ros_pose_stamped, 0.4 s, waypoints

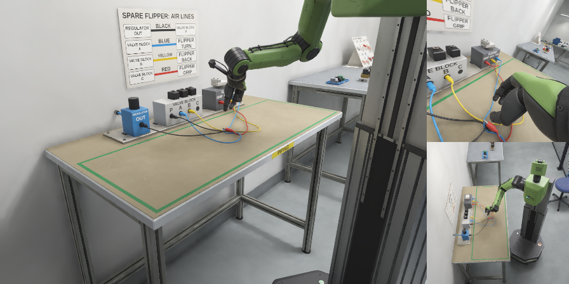R 254 -448 953, 22 -19 -96, -60 -80 2, 24, tips 15 27 124, 24 66 126, 6 66 125, -10 40 66. Base. Camera 576 607 1245, -23 -90 -37, -97 25 -1
pose: {position: {x: 0.2537, y: -0.4482, z: 0.9529}, orientation: {x: 0.938, y: -0.314, z: 0.134, w: 0.055}}
gripper: {position: 0.0235}
thumb: {thumb_x: 0.0148, thumb_y: 0.0274, thumb_z: 0.1244}
index: {index_x: 0.0238, index_y: 0.0658, index_z: 0.1256}
middle: {middle_x: 0.0060, middle_y: 0.0661, middle_z: 0.1251}
ring: {ring_x: -0.0097, ring_y: 0.0404, ring_z: 0.0661}
base: {forward: 0.0000, left: 0.0000, turn_left: 0.000}

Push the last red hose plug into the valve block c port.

pose: {position: {x: 0.2493, y: -0.4384, z: 0.9161}, orientation: {x: 0.925, y: -0.364, z: 0.099, w: 0.043}}
gripper: {position: 0.0373}
thumb: {thumb_x: 0.0148, thumb_y: 0.0204, thumb_z: 0.1244}
index: {index_x: 0.0238, index_y: 0.0728, index_z: 0.1256}
middle: {middle_x: 0.0060, middle_y: 0.0731, middle_z: 0.1251}
ring: {ring_x: -0.0098, ring_y: 0.0406, ring_z: 0.0654}
